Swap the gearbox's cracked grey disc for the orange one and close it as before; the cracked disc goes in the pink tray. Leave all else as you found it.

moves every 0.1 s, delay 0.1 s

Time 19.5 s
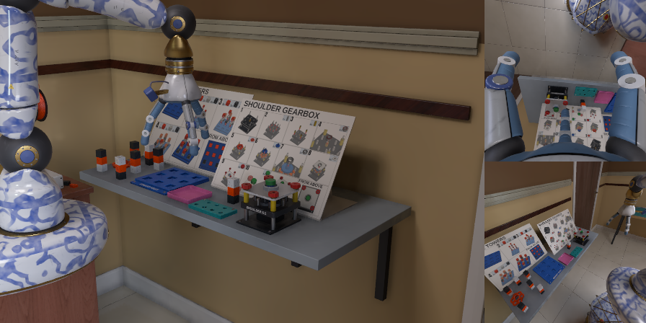C516 R468573552500600500457500590142t500418647i571541647m429541647e389493545

hold
B503502500
B510506500
B520512500
B529518500
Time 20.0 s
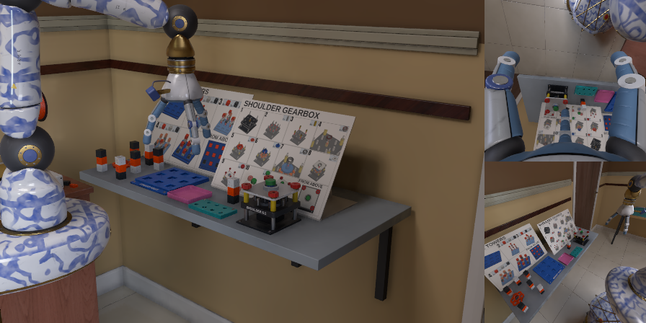C516 R471573556500600500457500590142t500418647i571541647m429541647e392493549

B536522500
B540525500
B542526500
B541525499
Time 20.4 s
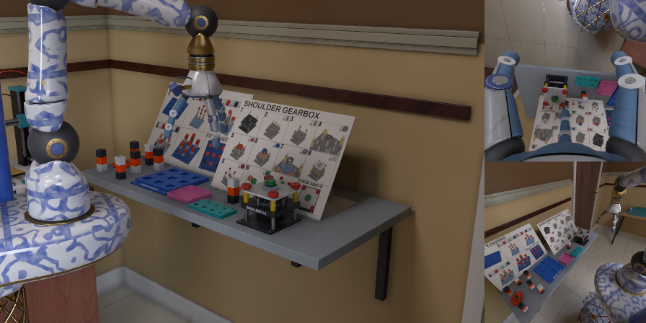C516 R482573573500600500457500590142t500418647i571541647m429541647e403493565

B537523499
B532520500
B523514500
B513507500
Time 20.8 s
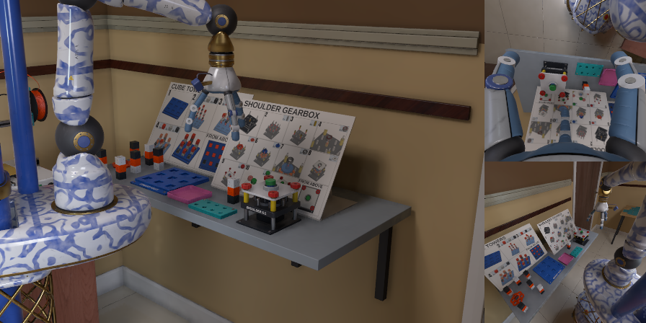C516 R491573587500600500457500591142t500418647i571541647m429541647e411493578

hold
hold
hold
R505501502500514500500t500505500i495497500m505497500
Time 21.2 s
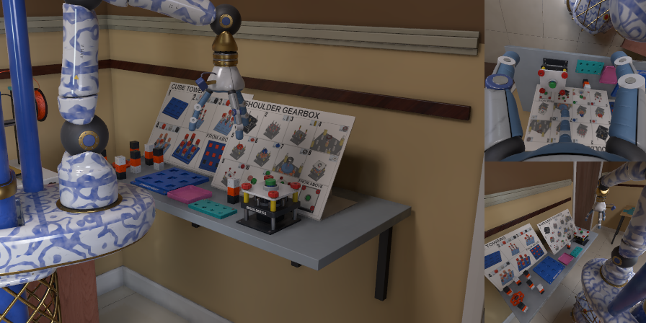C516 R491573587500600500457500591142t500418647i571541647m429541647e412493579

R510503504500529500500t500511500i491495500m509495500
R515505506500541500500t500512500i490494500m510494500
R517506507500550500500t500510500i491495500m509495500
R519506508500554500500t500507500i491495500m509495500
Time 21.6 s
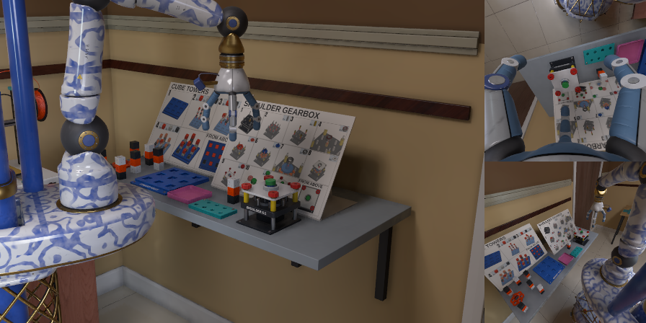C516 R497575589499600500513500599122t500431647i560535647m440535647e418493582

R519506508500555499500t500505500i491495500m509495500
R519506507500555499500t500505500i491495500m509495500
R518506507500555499500t500506500i491495500m509495500
R518507508500554500500t500507500i491494500m509494500
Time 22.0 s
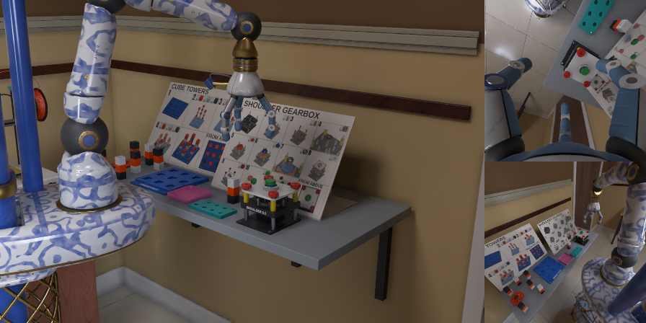C516 R505578593500600499581501558102t500438647i550529647m450529647e426495586

R518507508501555500500t500508500i491494500m509494500
R519507508501555499500t500508500i490494500m510494500
R519507507500554499500t500508500i490494500m510494500
R518507508500555499500t500508500i490494500m510494500
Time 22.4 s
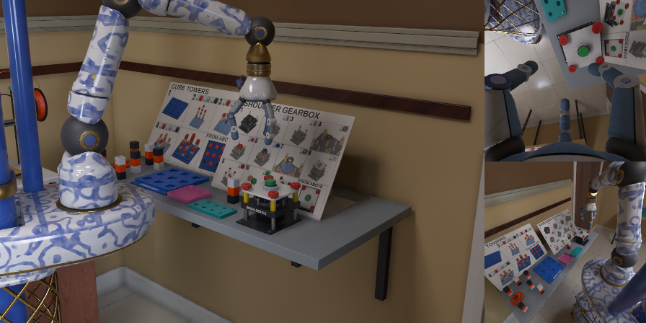C516 R513581596499600500598501481079t500447647i539522647m461522647e434498591

R518507507500555499500t500508500i489494500m511494500
R518507507500555499500t500510500i495498500m505497500e516510518
R518507508500555500500t500512500i494497500m505497500
R518507508500555500500t500512500m503498500
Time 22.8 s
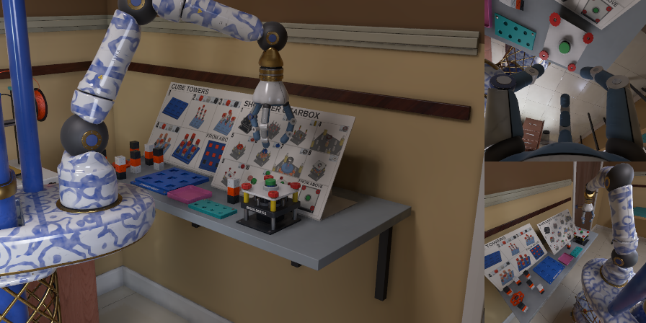C516 R521584600499600500553500415058t500459647i530518647m470517647e442503599

R518508507500554499500t500505499i492495498m509495498
R518508507500555499500t500519493i475485488m526485488
R518508508500555499500t500502499i498499499m502499499
R518509508500555499500t500501501i506504502m494504502
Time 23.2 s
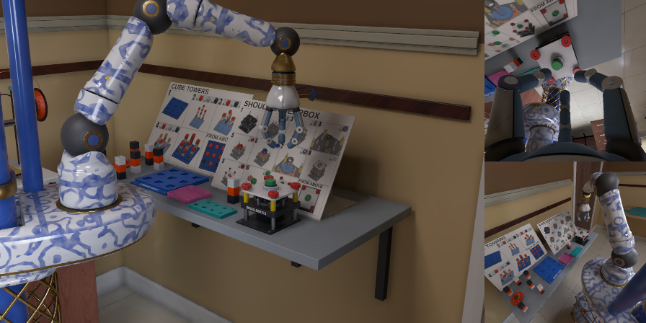C516 R528588603499600500474500403022t500474643i514508641m487507641e449509606

R517510507500554499500
R516510507500553499500
R515511506500550499500
R510509504500539500500i501500500
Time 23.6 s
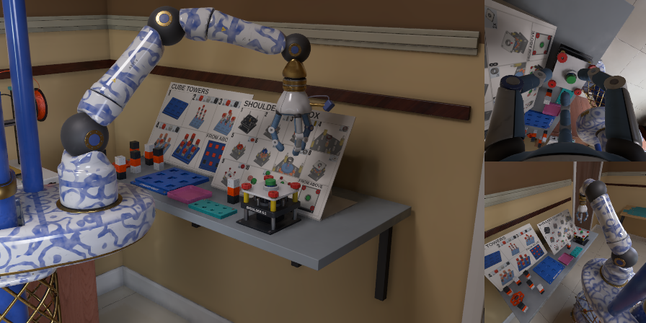C516 R535592606500600500414500450046t500468647i527516647m473516647e455516613

R506507503501525500500t500503500i498499500m502499500
R503504502501514499500t500506498i492495497m508495497
R501502500500508499500t500502500i498499500m502499500
Rt500507498i491495497m509495497
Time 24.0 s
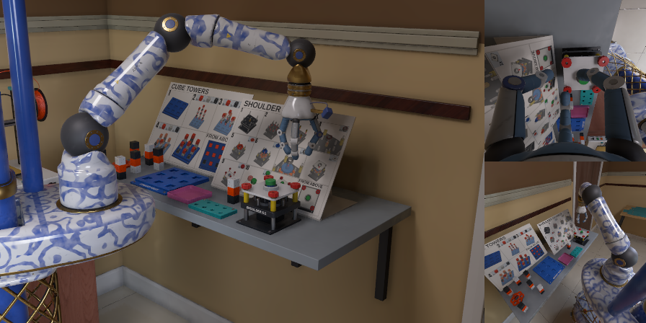C516 R537594607500600500403500475037t500472646i523513645m478513645e457519615

Rt500499501i503501501m497502501
hold
hold
R499513500500504500500t500499501i501501501m498501501
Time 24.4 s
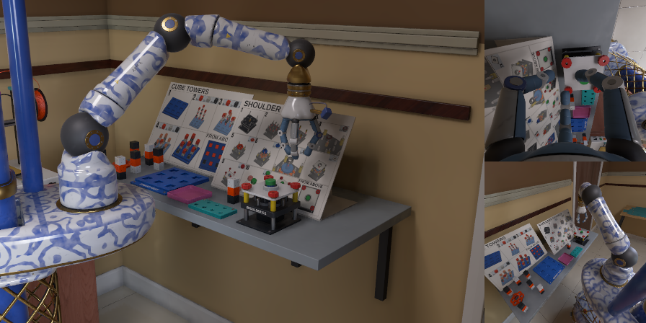C516 R537594607500600500403500475040t500472646i524514646m476514646e457519615

R499527499500509500500
R499538499500513501500e507514512
R499541499500514500500t500503500i498499500m502499500
R499534500500510500500t500503499i498499499m503498499
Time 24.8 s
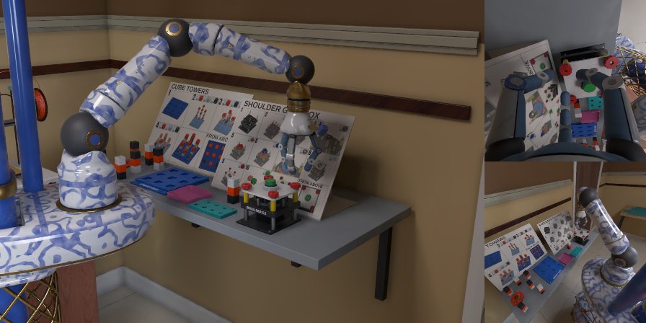C516 R537609606500600500400500492040t500472647i524514647m476514647e460524619

R499521500500505500500t500507498i493496498m507496498
R500511499t500505500i496498500m503498500
R500506500i493496501m507496501
Rt500503501i498499501m502499501
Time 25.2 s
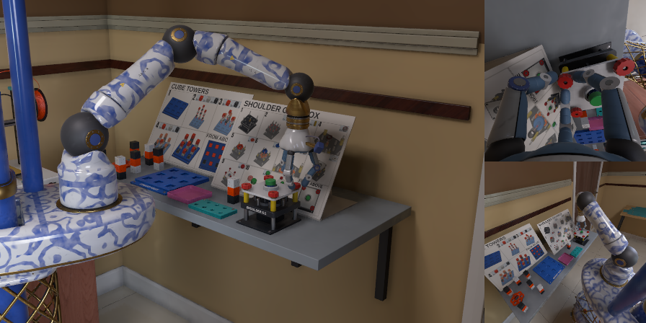C516 R536615606499600500400499496028t500478646i519511646m480511646e461526620

Rt500505500i497498500m503498500
Rt500502499i498499499m502499499
R500500500t500505497i492496496m507496496
R500500500500496500500t500507496i489494494m511494494
R500500500500477500500t500508496i489493494
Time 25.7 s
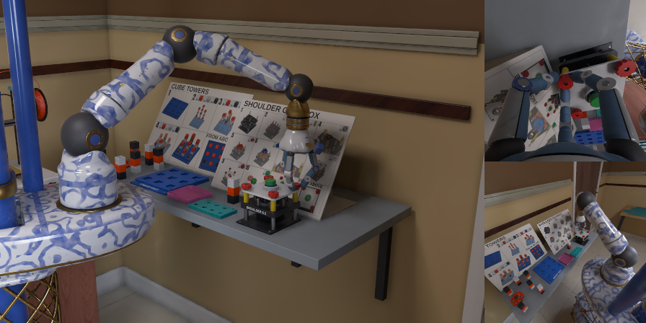C516 R536616606500600500400500496022t500481646i517510646m483510646e461526620

R500499500500457500500
R500499500500447500500t500508497i489492495m511494495
R500499500500445499500t500509496i488492493m513494494
R500499499500445500500t500511495i486491492m515493493
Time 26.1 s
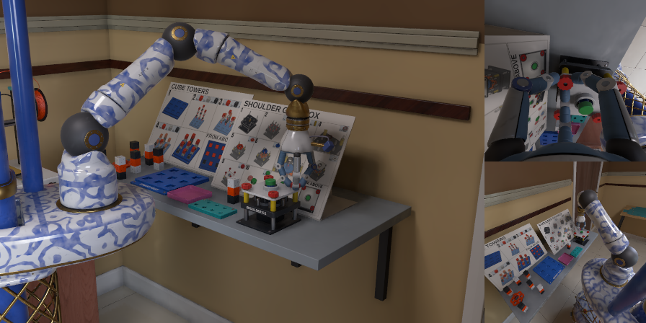C516 R536616606500600500422499438021t500482646i516510646m484509645e461523615

R500499499500446500500i486490492
R500499499500445500500
R500499499500444500500
R500499499500445500500
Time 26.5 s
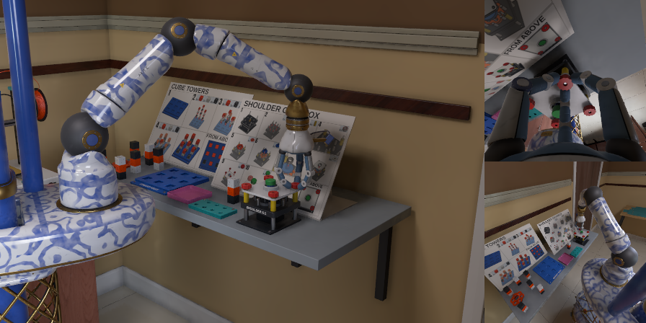C516 R536616606500600500492500400020t500482646i516509645m484509645e462520609

R500499499500445500500
R500499499500445500500
R500499499500445500500
R500499499500445501500
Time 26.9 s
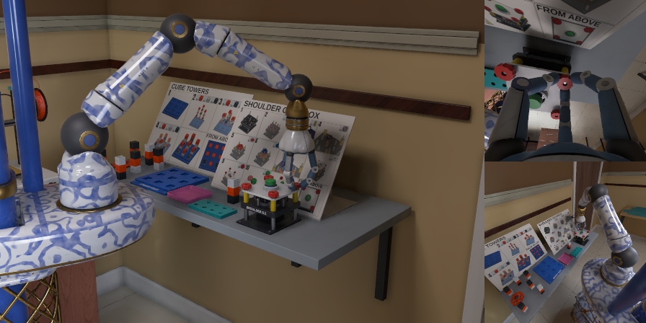C516 R536616606500600500567500426020t500481646i516509645m484509645e463518603

R500499499500445501500
R500499499500445500500
R500499499500445500500
R500499499500445500500
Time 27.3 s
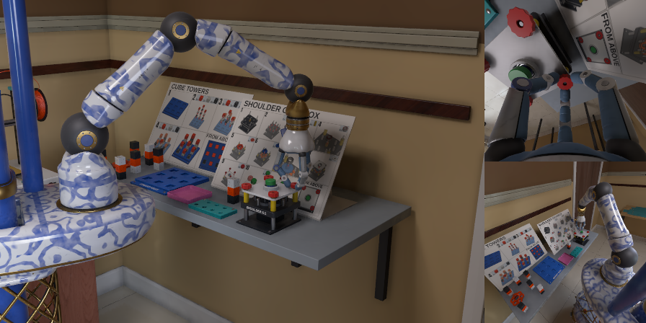C516 R536616606500600500600500499020t500481646i516509646m485509645e464517597

R500499499500445500500
R500499499500446500500
R500499499500446501500
R500499498500445501500
